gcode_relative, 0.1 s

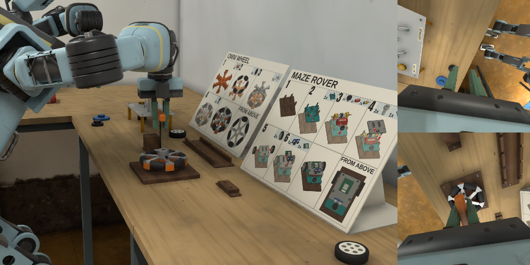R 399 -375 124, 0 -1 -100, 96 -28 0, 15. L 373 80 162, 0 0 -100, -100 3 0, 26. Base. Camera -154 -1483 430, 50 83 -26, 86 -51 2

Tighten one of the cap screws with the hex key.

T1 G91 G1 X-0.4 Y0.2 Z-0.1 A0.2 B-0.1 C-12.5 S0.2
